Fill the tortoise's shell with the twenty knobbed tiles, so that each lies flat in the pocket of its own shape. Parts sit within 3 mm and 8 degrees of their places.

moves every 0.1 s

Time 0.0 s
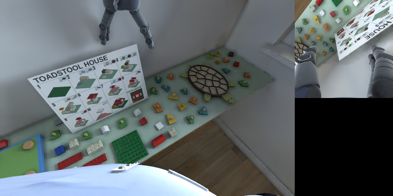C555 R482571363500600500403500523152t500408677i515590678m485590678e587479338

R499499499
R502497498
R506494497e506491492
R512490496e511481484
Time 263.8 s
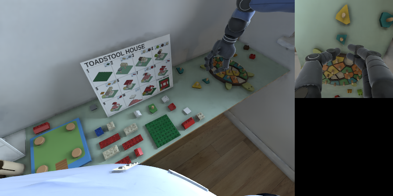C555 R597635393500600501447500585018t500479676i515520678m485519678e658514311

R493512489499499500500
R497510495
R498507498
R499504499
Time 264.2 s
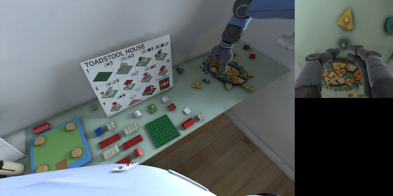C555 R596640390500600500446500584018t500479676i515520678m485519678e659517311

R499503499
hold
hold
hold
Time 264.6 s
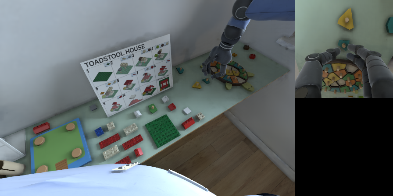C555 R596641390500600500446500584018t500479676i515520678m485519678e659517311

R499502499
R499505499
R499508499
R499508499
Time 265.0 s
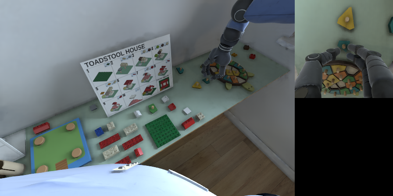C555 R596644390500600500446500584018t500479676i515520678m485519678e659519312

R500508499
R500507499
R499505499e499503502
R499503499
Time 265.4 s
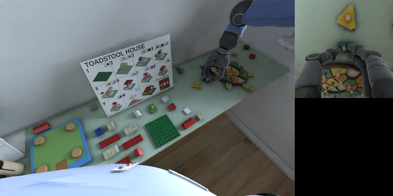C555 R596648390500600500446500584018t500479676i515520678m485519678e659520312

hold
R499499499
Rt500503500i500495500m500496500
Rt500504500m500495500
Rt500504500i500495500
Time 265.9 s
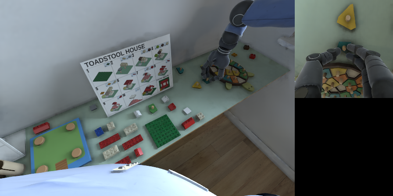C555 R596648390500600500446500584013t500481676i515517678m485517678e659520312

Rt500504500i500494500m500495500
Rt500504500i500494500m500495500
Rt500504500i500494500m500495500
Rt500499500i500499499m500495500
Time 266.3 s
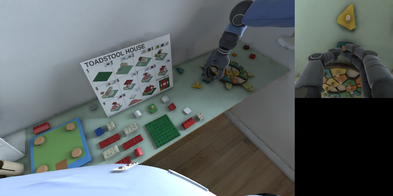C555 R596648390500600500446500584005t500484677i515513679m485511678e659520312

Rt500501500i500497499m500499500
Rt500504498i500495498m500499499
Rt500508497i500493497m500497498
Rt500509497i500492497m500496498
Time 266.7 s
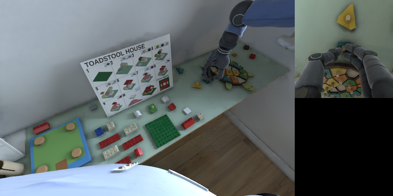C555 R596648390500600500446500584002t500485676i515512679m485508677e659520312

hold
hold
Rt500506498i500491497
hold
hold
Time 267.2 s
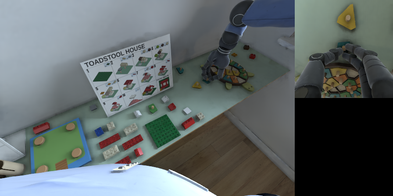C555 R596648390500600500446500584000t500486676i515512679m485505676e659520312

R499494499
R498489499
R498483499
R500477500500499500500
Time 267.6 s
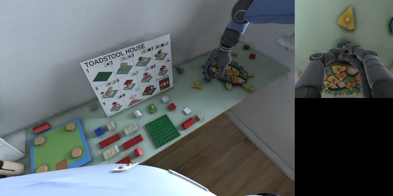C555 R596643390500600500446500584000t500487676i515513679m485505676e659519311

R506471503500496500500
R513469506499493500500e499483494
R524477511499490499500
R533488516500489499500
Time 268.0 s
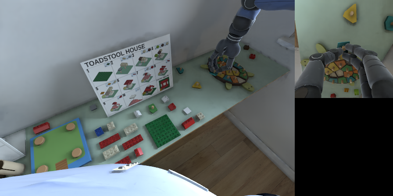C555 R604633394500600499436501577000t500487676i515513679m485505676e660512309

R538495518500488500500
R539497518500487500500e502499497
R539498517500487499500
R538497517500487499500
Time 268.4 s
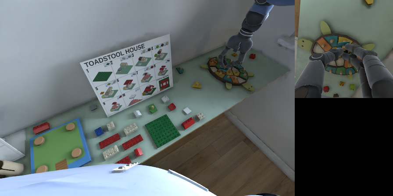C555 R621632402500600499423501564000t500487676i515513679m485505676e660511307

R538498517501487499500
R539499517501488500500e498501503
R540500517501488500500
R537500517501489499500
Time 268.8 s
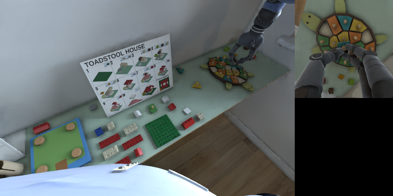C555 R638632409499600500412499548000t500487676i515513679m485505676e660511307

R530506513500491499500
R521513509500494499500
R511515505501497499500
R504513502501499499500
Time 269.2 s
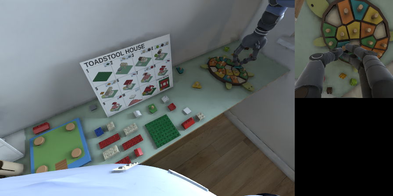C555 R647638413499600499409500541000t500487676i515513679m485505676e658515310

R501509500
R499507499e501512504
R499504499e503514502
R499502499
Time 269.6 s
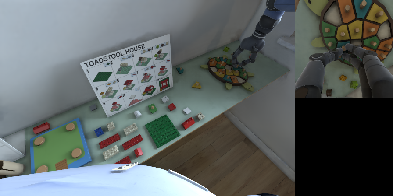C555 R647641413500600500409500541000t500487676i515513679m485505676e660518311

hold
R498499499
hold
hold
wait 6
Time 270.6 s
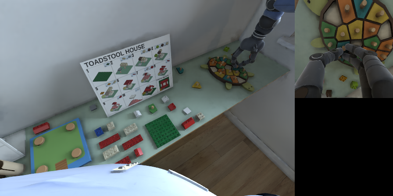C555 R647642413500600500409500541000t500487676i515513679m485505676e660519311

R499498500500500501500
R499498500500499503500
R499499499500499504500
R499500499501500504500
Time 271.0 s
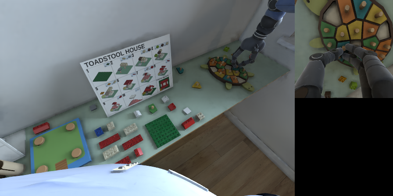C555 R647642413496600499409496541000t500487676i515513679m485505676e660520310

hold
R500499500500500501500
R499499500
R499500499
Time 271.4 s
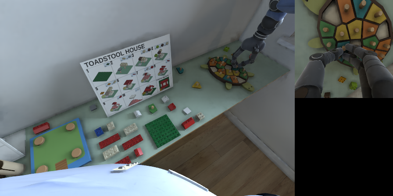C555 R647643413494600500409495541000t500487676i515513679m485505676e661521310

hold
R499500499
R499500499
R499500499
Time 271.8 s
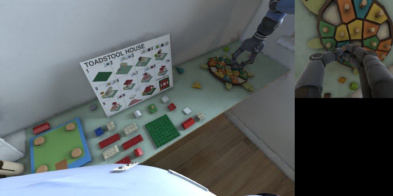C555 R647643413494600500409495541000t500487676i515513679m485505676e661521310

R499500499
R499500499
R499500499
R499500499
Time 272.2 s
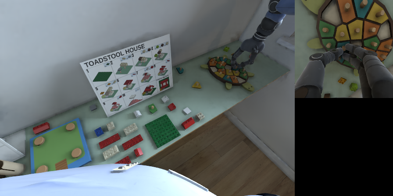C555 R647644413494600500409495541000t500487676i515513679m485505676e661522310

R499500499
R499500499
R498500499
Rt500505498i500490496
R499498499
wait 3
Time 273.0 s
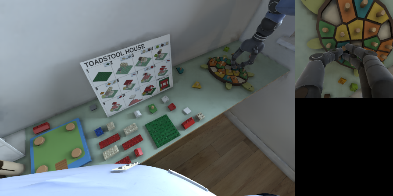C555 R647644413494600500409495541000t500487676i515513679m485505676e661522310

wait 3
Rt500502499i500495498
Rt500499500i500501500
Rt500498500i500502500m500502500
Rt500497500i500503500m500504500
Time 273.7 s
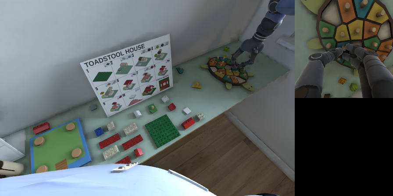C555 R647644413494600500409495541003t500485676i515515679m485506676e661522310

Rt500496500i500503500m500505500
Rt500493500i500506499m500510501
Rt500492500i500505499m500510501
Rt500493500i500503499m500508501
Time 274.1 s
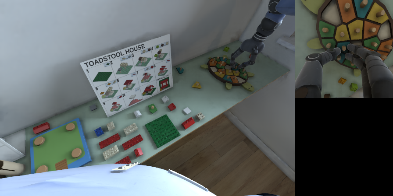C555 R647644413494600500409495541017t500478676i515520678m485516677e661522310

Rt500495501m500504502
Rm500502501
hold
Rm500501500
Rt500499500
Rt500500501
hold
R499496499t500500501
R498491499t500501500
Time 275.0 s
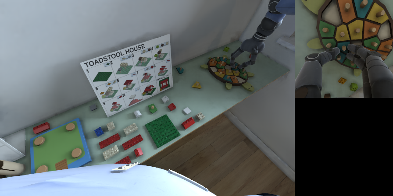C555 R647644413494600500409495541021t500476677i515520678m485520678e661522310

R497484500t500502500
R496477500501498500500t500503499
R486475499501495500500
R473477499501491500500
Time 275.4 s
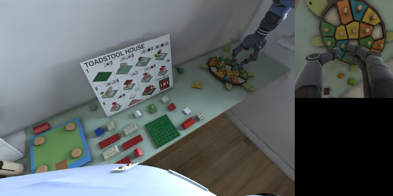C555 R645636413494600501408494538019t500478677i515520678m485520678e661518308

R461485499501487499500e490489508
R455493500502484499500
R453499500502483500500
R454500500502483501500
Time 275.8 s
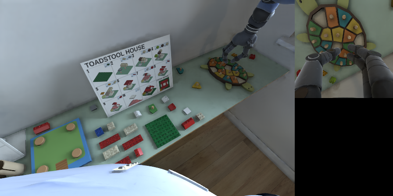C555 R627633414495600502401495516018t500479676i515520678m485520678e658514311

R456499499502483501500e488496511
R457499498502482500500
R457499499502482500500
R458498500502482501500
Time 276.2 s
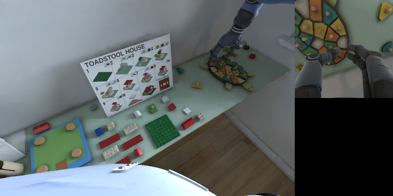C555 R609633414494600503401495490018t500479676i515520678m485520678e653511315

R458499500502482502500e488498511
R459499500502483502500
R458499500502483501500
R457499500503482502500
